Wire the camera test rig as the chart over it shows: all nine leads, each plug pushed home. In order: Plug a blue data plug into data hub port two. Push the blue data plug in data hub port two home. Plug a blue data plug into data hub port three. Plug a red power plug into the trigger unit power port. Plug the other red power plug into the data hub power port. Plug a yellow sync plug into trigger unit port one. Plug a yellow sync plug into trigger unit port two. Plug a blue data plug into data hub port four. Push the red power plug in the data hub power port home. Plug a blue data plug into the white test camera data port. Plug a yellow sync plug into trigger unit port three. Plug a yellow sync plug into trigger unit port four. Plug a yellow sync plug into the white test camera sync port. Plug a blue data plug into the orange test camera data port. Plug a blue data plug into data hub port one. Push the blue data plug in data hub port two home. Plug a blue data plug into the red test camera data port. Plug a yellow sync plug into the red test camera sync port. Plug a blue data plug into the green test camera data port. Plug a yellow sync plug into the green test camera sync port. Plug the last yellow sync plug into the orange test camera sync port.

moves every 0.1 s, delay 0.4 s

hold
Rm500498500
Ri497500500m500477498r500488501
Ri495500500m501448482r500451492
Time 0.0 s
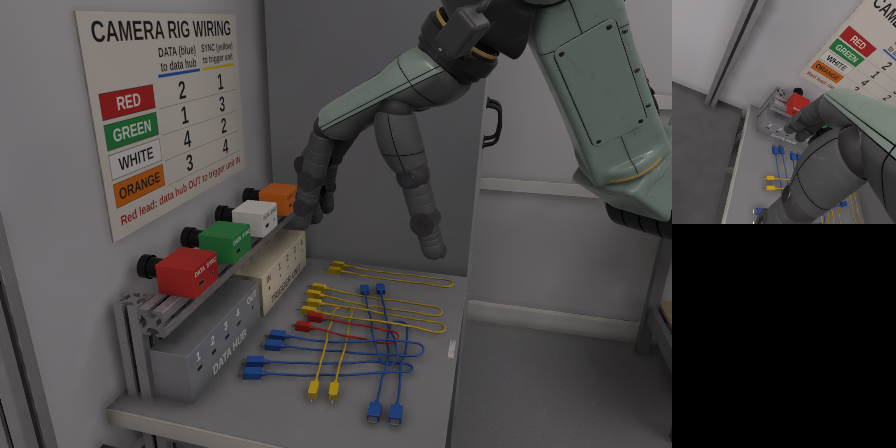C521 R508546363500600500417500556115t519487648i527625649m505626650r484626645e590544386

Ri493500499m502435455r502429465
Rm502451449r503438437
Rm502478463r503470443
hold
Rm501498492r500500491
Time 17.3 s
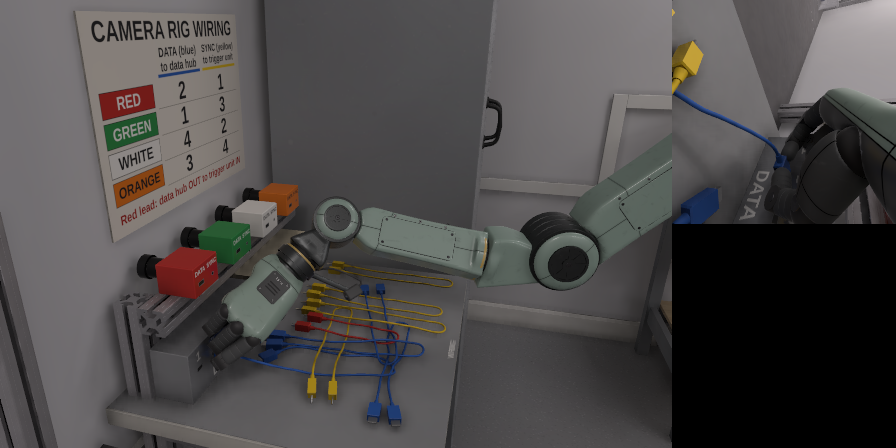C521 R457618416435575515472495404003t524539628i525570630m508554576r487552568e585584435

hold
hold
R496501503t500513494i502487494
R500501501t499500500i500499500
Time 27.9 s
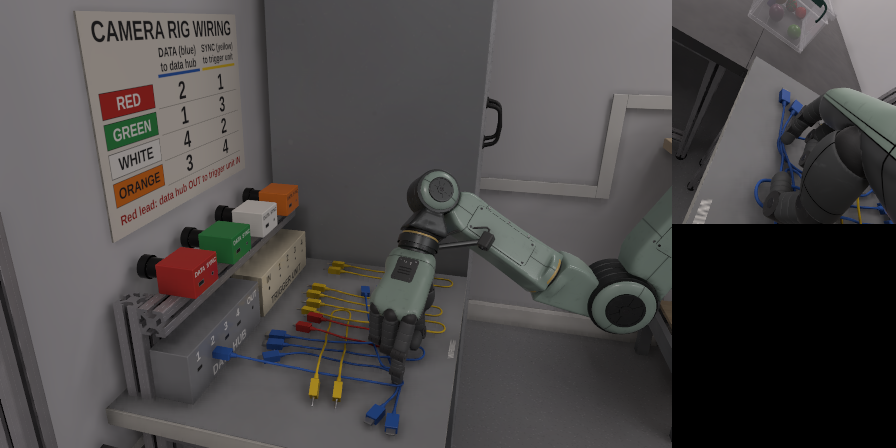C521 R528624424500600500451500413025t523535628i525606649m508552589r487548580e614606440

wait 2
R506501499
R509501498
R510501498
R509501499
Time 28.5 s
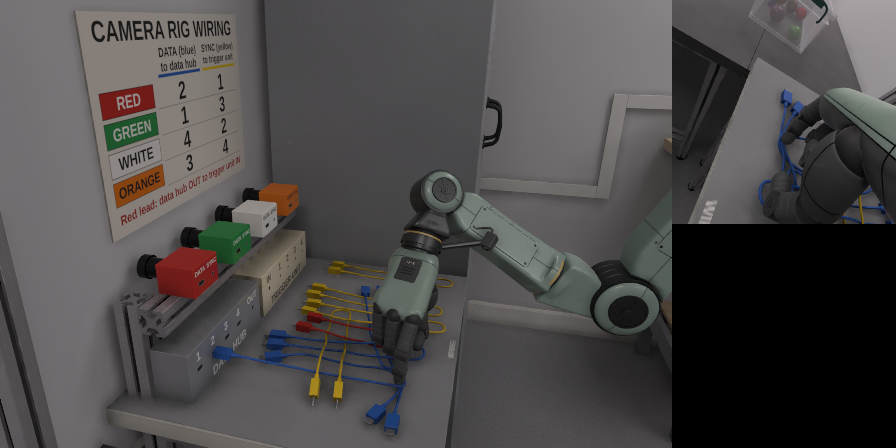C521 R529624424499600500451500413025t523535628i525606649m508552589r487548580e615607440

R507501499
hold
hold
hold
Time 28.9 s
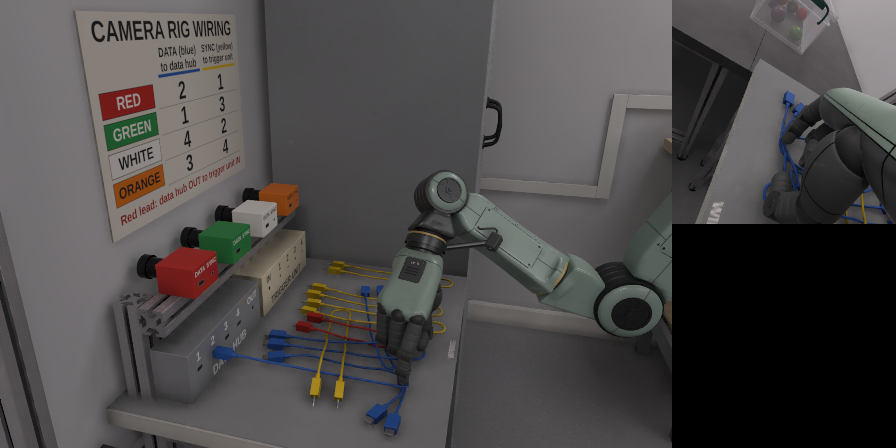C521 R531624423499600500450500413025t523535628i524607649m508552589r487548580e617608440

hold
hold
hold
hold
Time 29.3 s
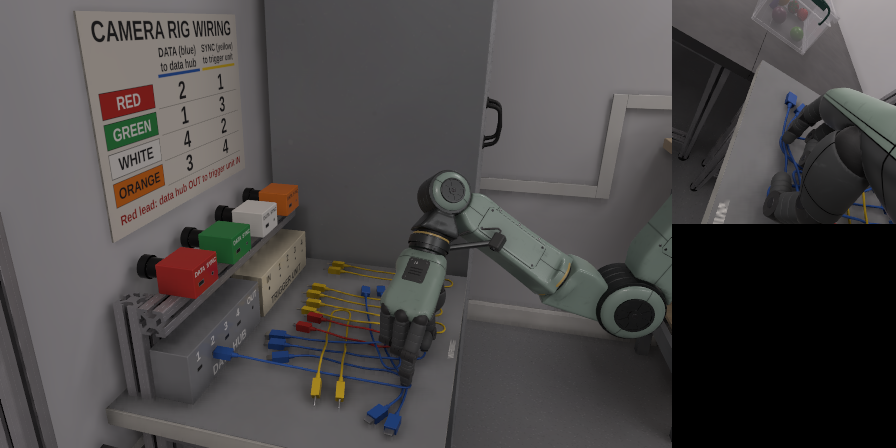C521 R532624423499600500450500413026t523535628i524608649m508552589r487548580e618608440

hold
hold
hold
R502501500
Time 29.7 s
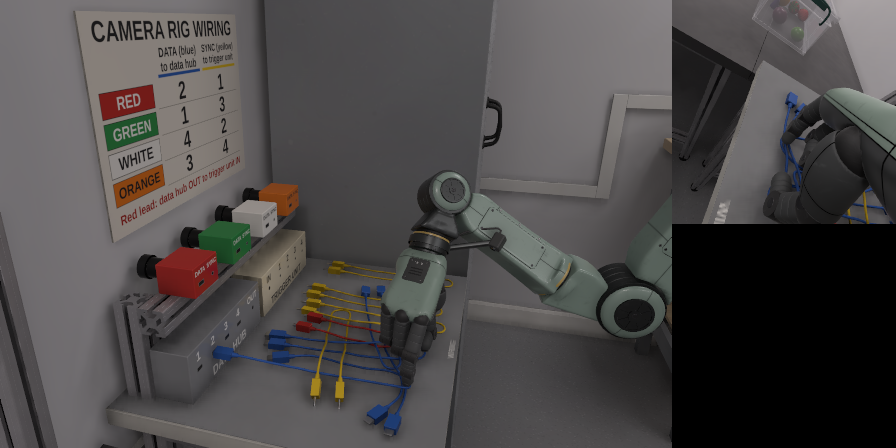C521 R532624423500600500451500413025t523535628i525606649m508552589r487548580e618608440

Rt501498500i498480491
Rt501494500i498475476
Rt501491500i497485480
Rt500489501i498502489
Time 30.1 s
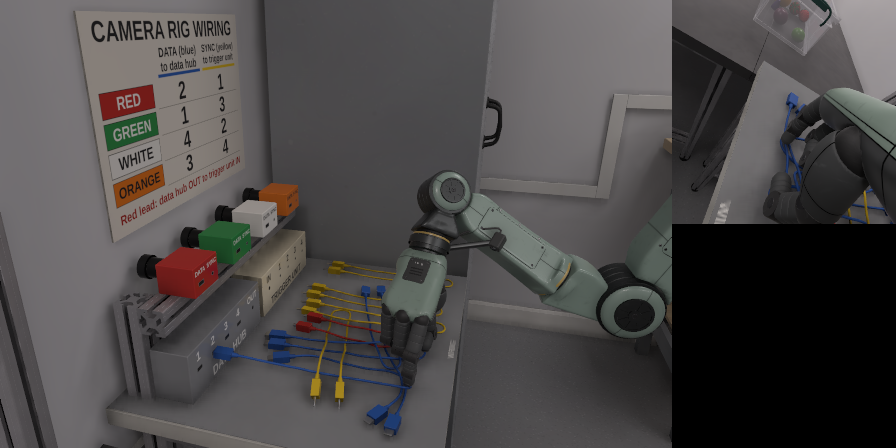C521 R532624423500600500451500413025t523535628i525606649m508552589r487548580e618608440

Rt497489506i497511506
Rt496489512i497512513
Rt496489516i497512518
Rt498490514i499510514
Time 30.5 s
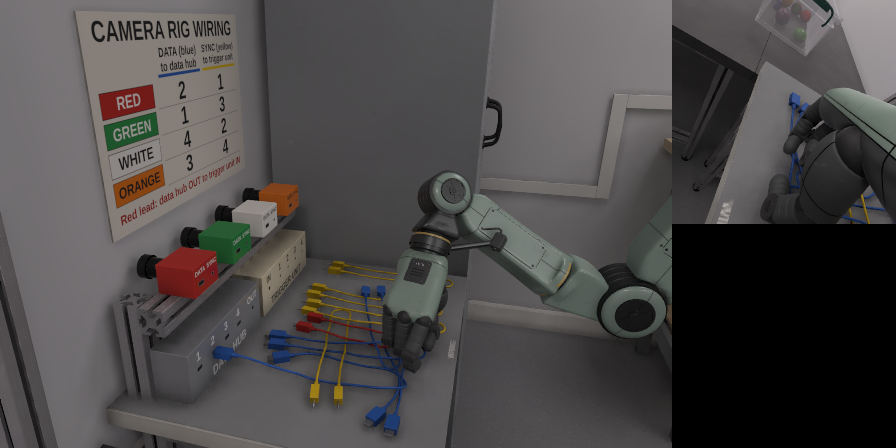C521 R533625423500600500452500412018t524530628i523582629m508552589r487548580e618608440

Rt501489509
Rt501490504i500509503
Rt502490501i500514501
Rt500489500i501519499
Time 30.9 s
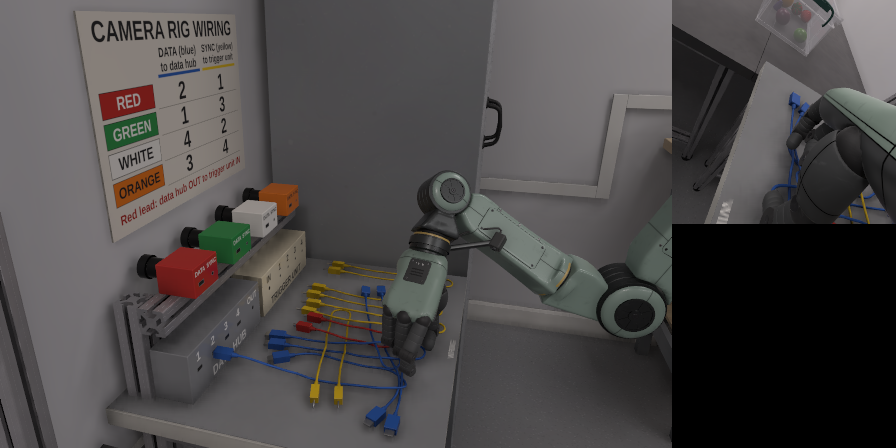C521 R533625423500600500452500412040t520516640i519598642m508552589r487548580e618608440

Rt499488500i501520497
Rt498499500i500504500
R497496501t499509500i500490501
R494491502i500483502
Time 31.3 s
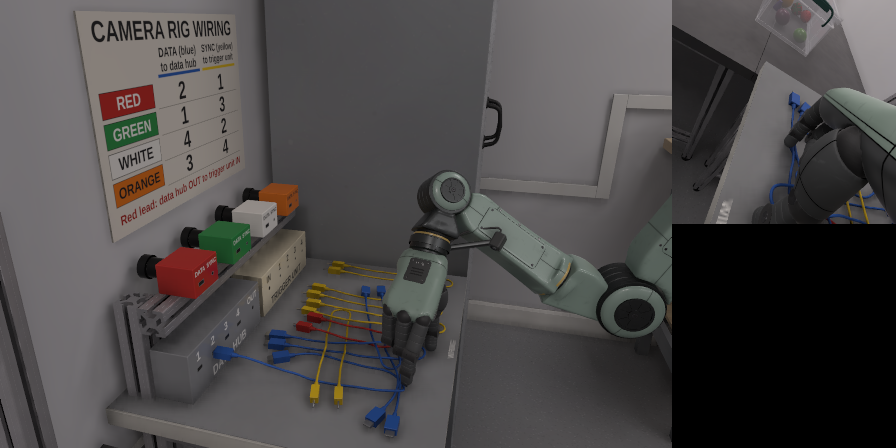C521 R533624423500600500452500412058t521503649i519609650m508552589r487548580e618608440

R493486502t500509499i500488500
R493482502500500501500t500508499i500492499
R487478504500498504500t500508497i499492498
R480474506500496507500t501509490i500490492
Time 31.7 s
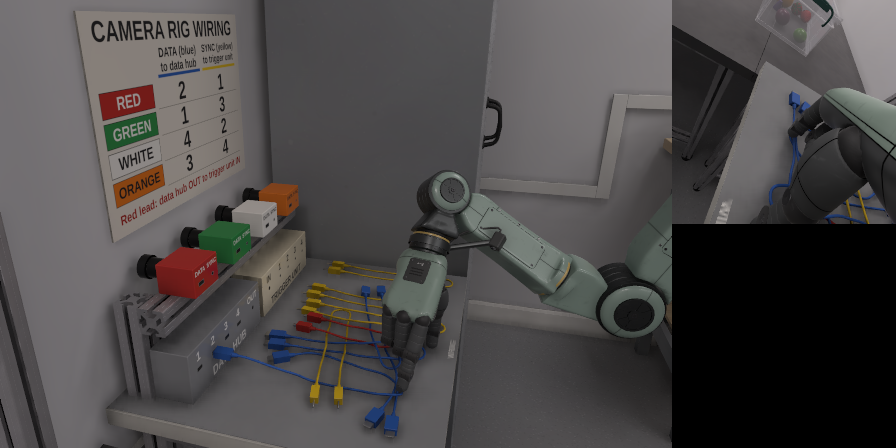C521 R532624423500600500452500412068t519498649i520620650m508552589r487548580e617608440

R471475509501494510500t502511483i501490487
R464479511501492513500t502509483i502490483
R461486512502492515500t501508489i502491488
R460493512502492515500t501508496i502491494
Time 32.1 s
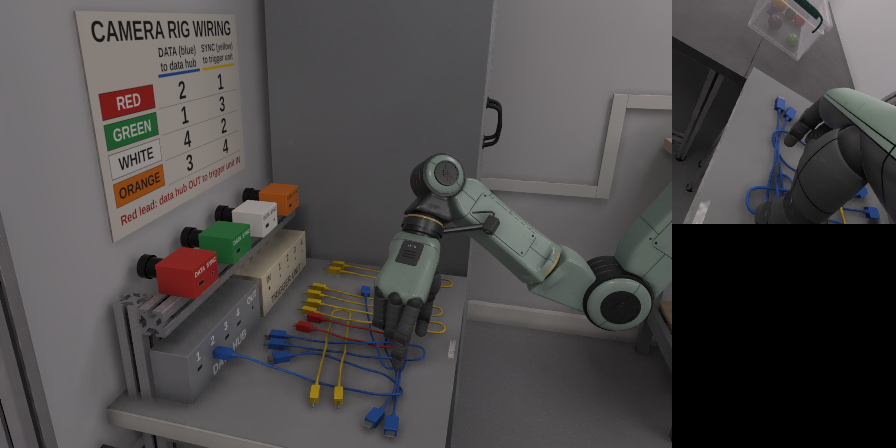C521 R528616424497600500453499412049t520510648i520604649m508552589r487548580e611605441

R459497512503492515500t500506499i501490499
R458500513503492516500t500506499i501494499
R458503513504492516500t500506500i501495500
R459505513504492516500t500502500
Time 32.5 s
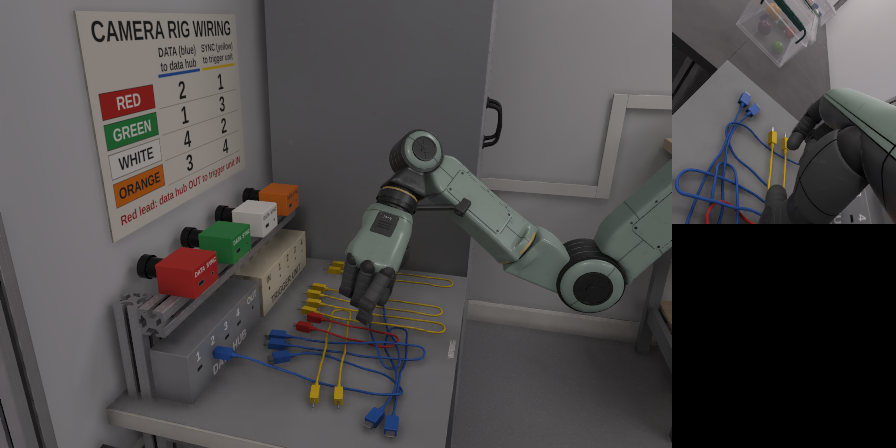C521 R512607429479598501464493407029t522523630i522590632m508552589r487548580e602598444

R462508512504493516500t500501500
R466513511504494514500t500501500
R476519507503496510500t500500499i500498499r500500499
R486522504502498506500t501504498i501494497m500500497r500500497
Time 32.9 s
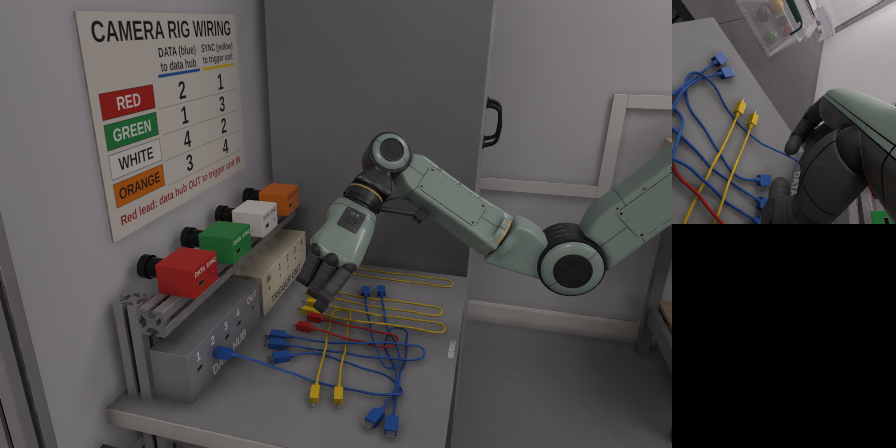C521 R493606434458591501478490403017t522530629i523581630m508552589r487548580e595592448

R494516502t500501500i499500500m500500501r500501500
R499506501501500502500i499502501m500500501r500500501
hold
hold
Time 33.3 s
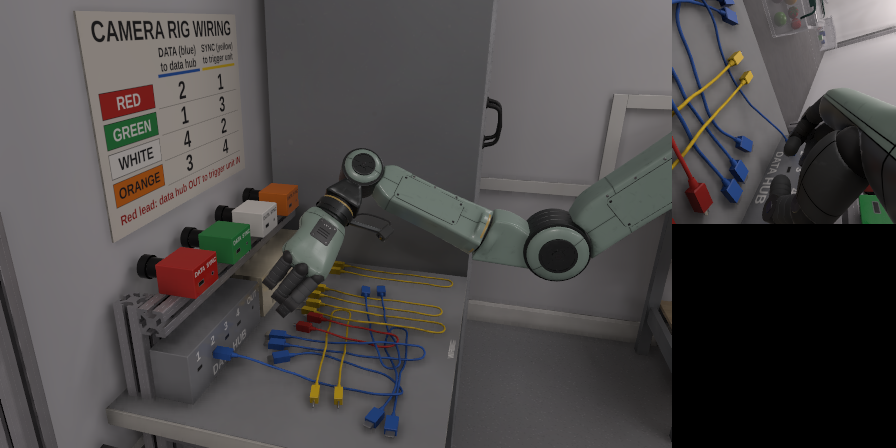C521 R477611439442581500489492401014t522532629i523579631m508552589r487548580e590588450

R497489483500504502500t500501500i500499500
R493480466501507504500t500502499i500497499m500500499
R490483460502507506500t500501500i500499500m499500500
R487492461501508506500t500501500m500500501
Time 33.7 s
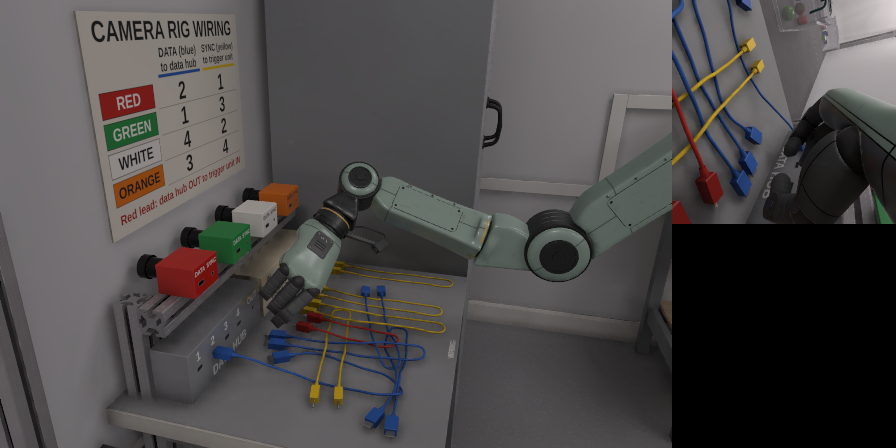C521 R476615440439579501490493401013t522534629i523579631m508552590r487548580e591588450

R481503464501508506500m500500501
R479511467501507506500
R487509479500504504500
hold
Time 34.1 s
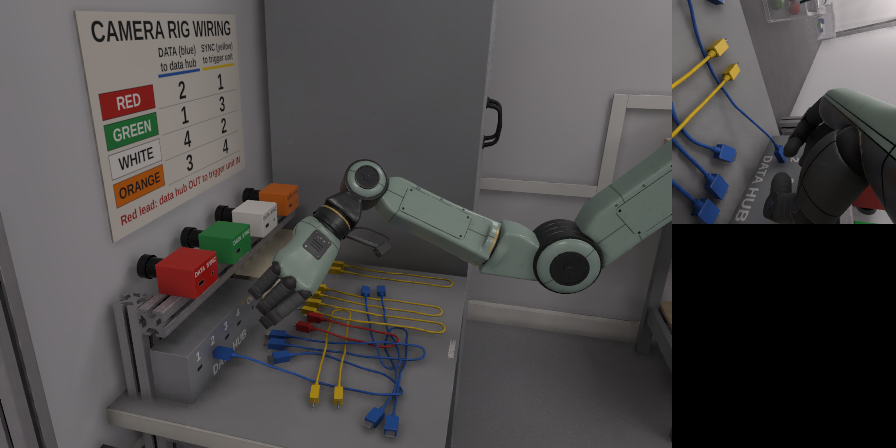C521 R473609428435576507483494402011t522535628i523577630m508552589r487548580e592591443

hold
R501500501500500501500
hold
R498502500
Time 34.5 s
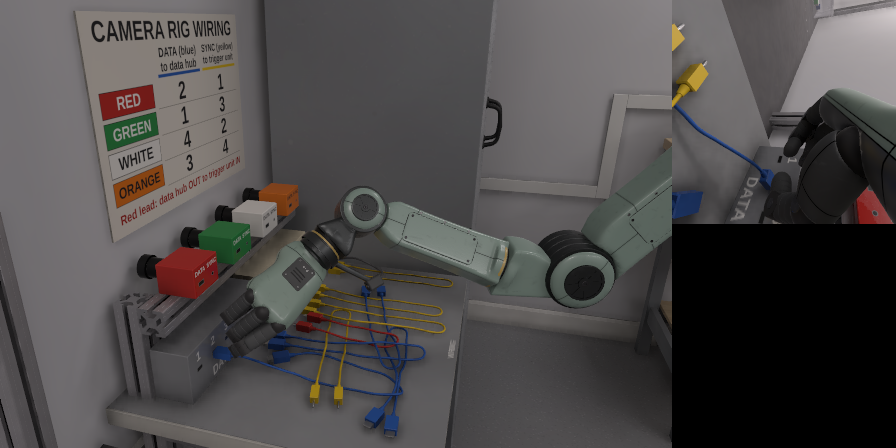C521 R465612415431571514473494404011t522535629i523578631m508552590r487548580e592591435

R491505503500497500500
R485509506500495500500
R485511506500495500500
R489512504500496500500
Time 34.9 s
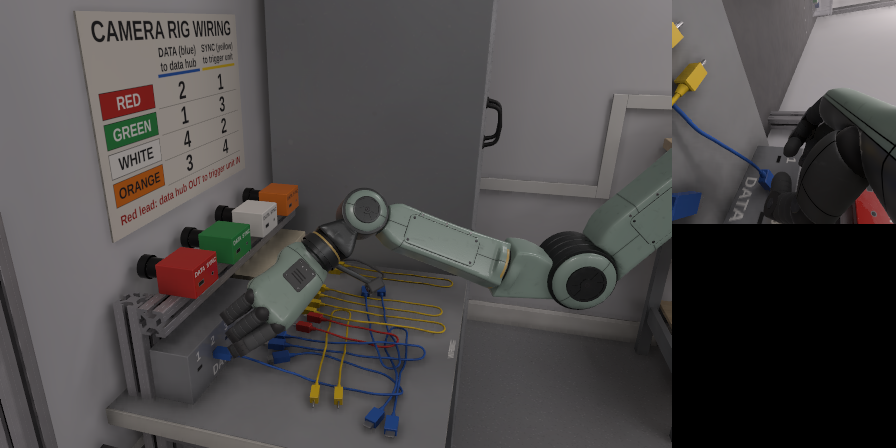C521 R465612415431570515473493404011t522535629i523578631m508552590r487548580e593592435

R493511502
R496509501
R499506501
hold
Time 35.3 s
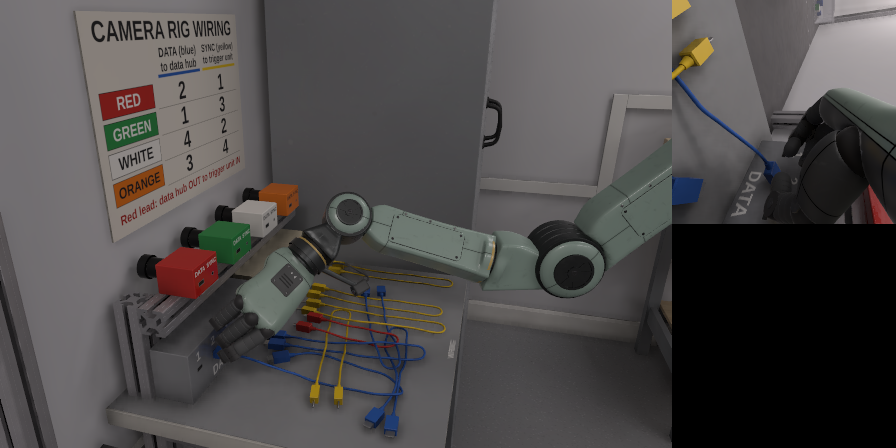C521 R460616417430571511479494403011t522535629i523578631m508552590r487548580e588587436

hold
hold
Rt500503500i501496500
Rt500504500i501495500
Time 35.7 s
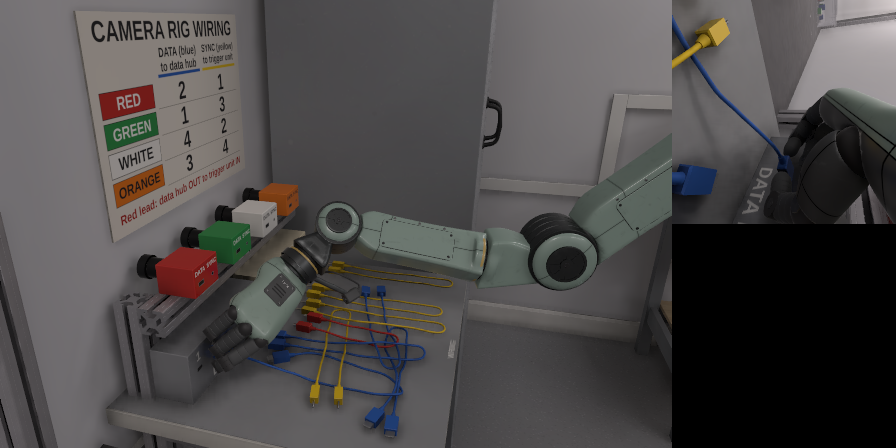C521 R457620417430570509480493402011t522535629i523578631m508552590r487548580e586585437

Rt500504500i501495500
Ri500495500
Ri500499500
Rt500497500
Rt501506496i502491495m500500498r500500498
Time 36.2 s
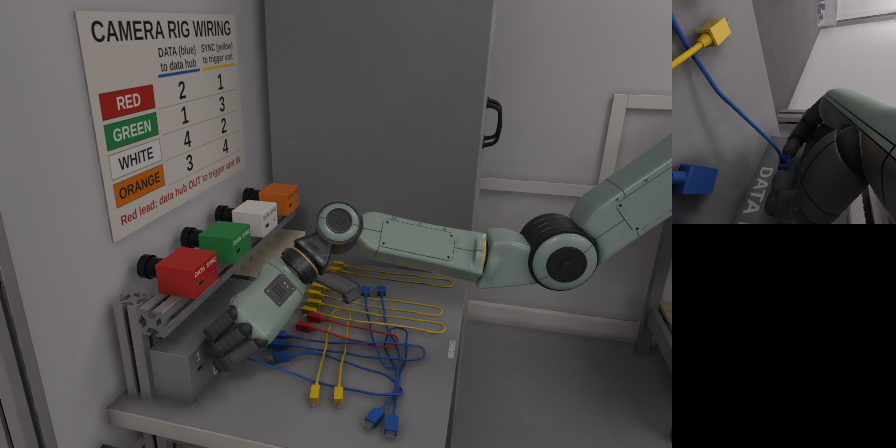C521 R457620417430570509480493402006t522538629i524574631m508552590r487548580e586585437

Rt502516492i503482490m500499496r500500496
Rt503523487i505477485
Rt503521489i505478486m500500496r500500496
Rt503522488i505476485m500500496r500500497
Rm500500496r500500497
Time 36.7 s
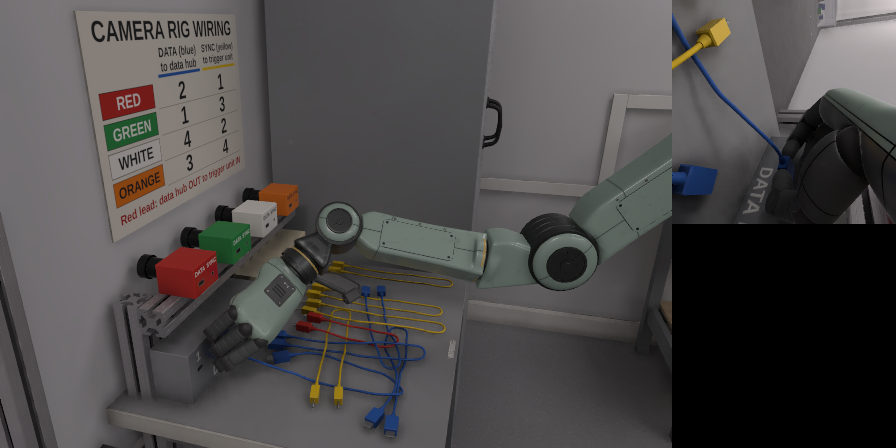C521 R457620417430570509480493402005t522538628i524572631m508552590r487548580e586585437

Rm500500496r500501497
Rm500500496r500501497
hold
R500500501499502499500m500500496r500501497
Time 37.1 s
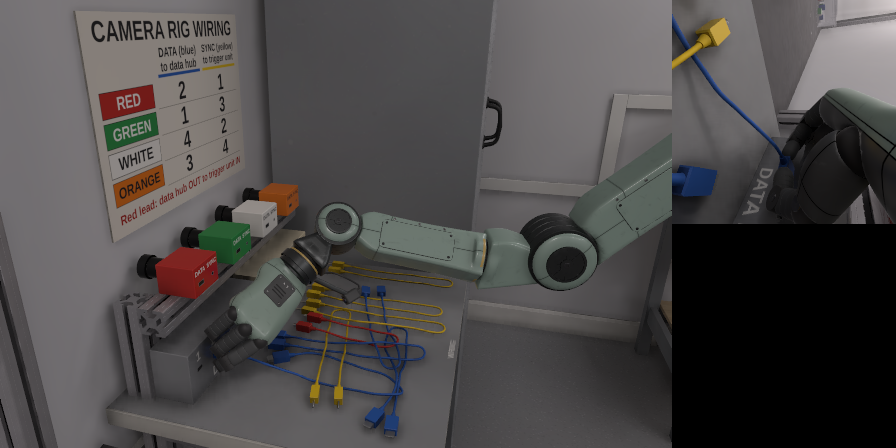C521 R457620417430570509480493402002t522541628i524572631m508552584r487548574e586585437

R499500500497505497500
R498499500496506496500
R497499501497505497500i505476484m500502499r500501498
R496499502498503498500
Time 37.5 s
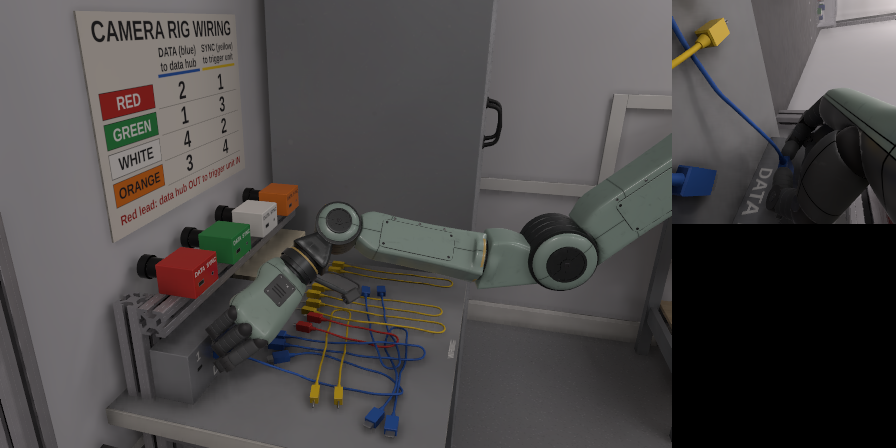C521 R457619417430570509480493402002t523541628i525571631m508552580r487549571e586585437

R494499503
R492499504
R491500505
R490500505
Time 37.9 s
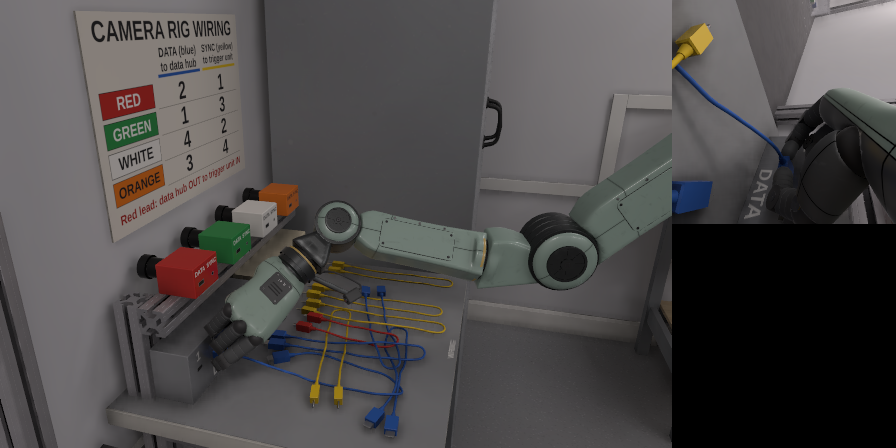C521 R457619417434574511473490404002t523541628i525571631m508552577r487550569e585585437

hold
R492500505
R492500505500501501500
hold
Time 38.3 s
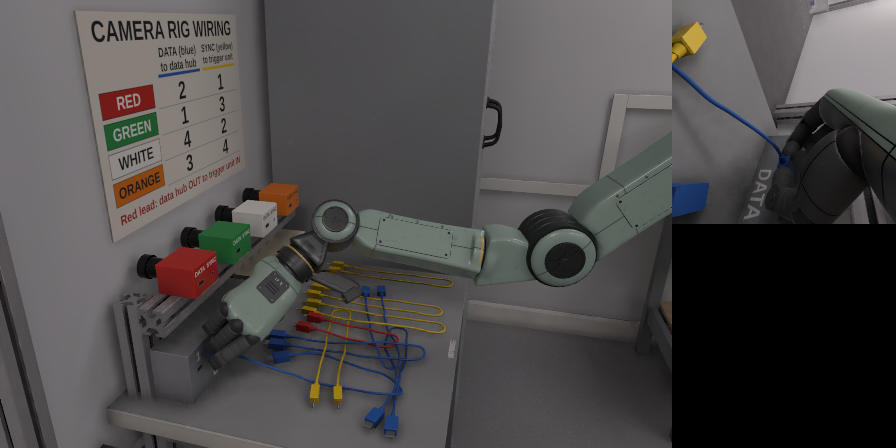C521 R457619416435575510473489404003t524540628i524571631m508554576r487551567e584583437

hold
R496500503t500512495i502487494
R500500502t499500500i500499500
R501500501t500499500i500501500
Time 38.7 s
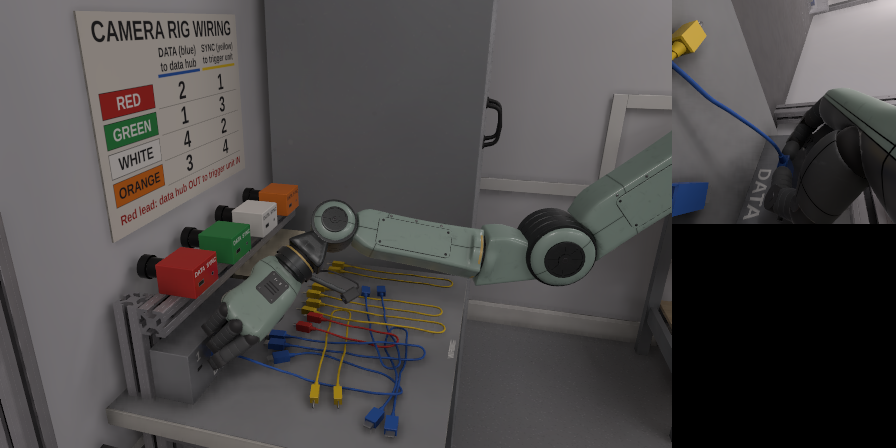C521 R456619416434575511473489404003t524540627i524571631m508554576r487551567e584583437

R501500501
R501500501t501498500i500501500
hold
R501496501t500495500i499504499m500500501r500500501
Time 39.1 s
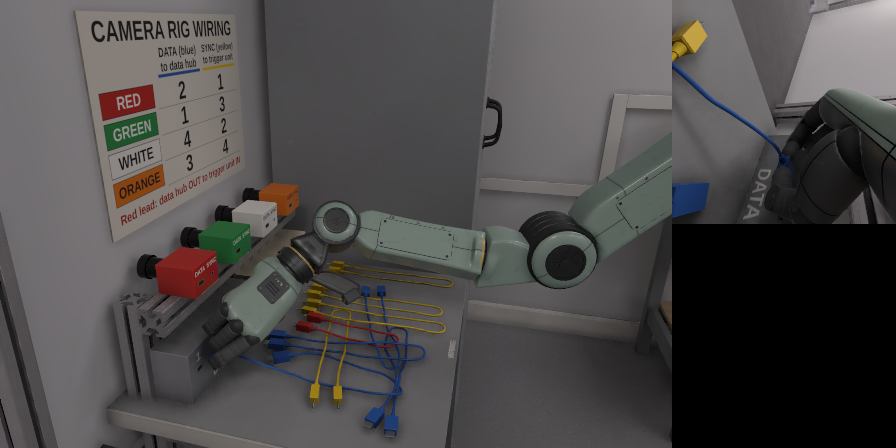C521 R457619417434574511472489405003t524540628i524571631m508554576r487551567e585584436

R503492500t499495501i499507499m500499506r500498506
R508488499t498497501i499507499m500500507r500497508
R513486499i500503500m500500507r500497508
R519485504500499499500t499500500m500500507r500499506
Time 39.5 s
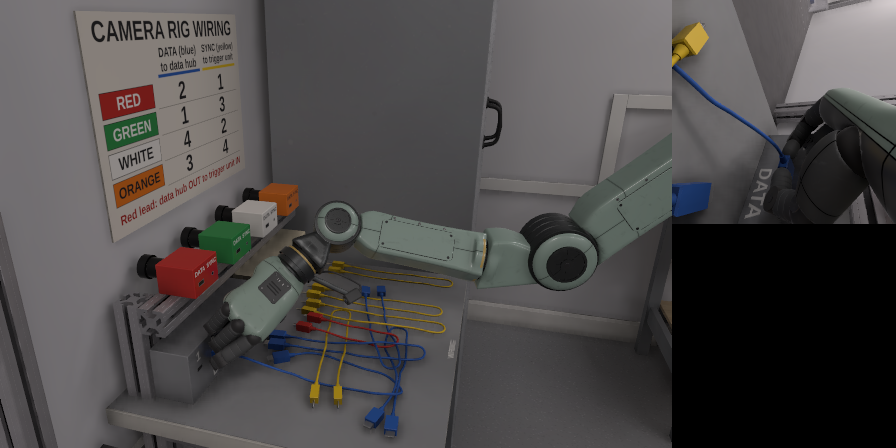C521 R457619417434574511472489405006t524538628i524574631m508554576r487551567e585585436

R524484512500498497500i500499500m500499506r500500504
R526486524500496495500t500499500i500499500r500501503
R524489535501494494500
R518497540501494494500m500500501
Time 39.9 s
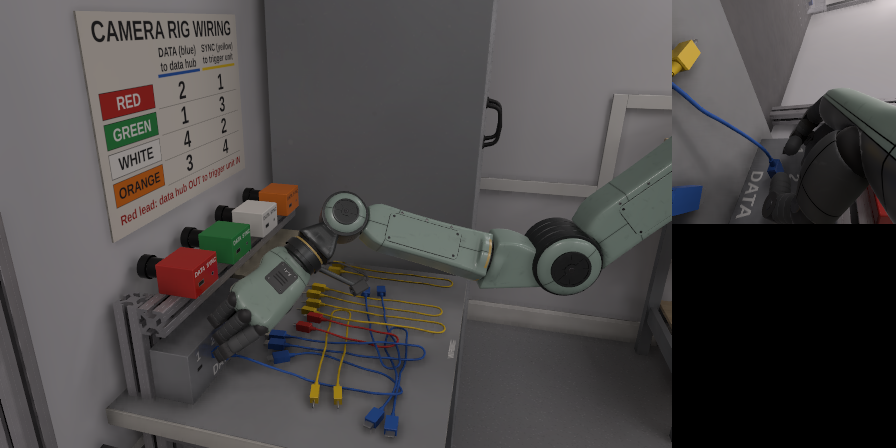C521 R461614417434574511472489405014t523534628i523581630m508553583r487548575e588587436

R512506539500494494500
R507517529500495495500
R503521518500497497500
R501514508
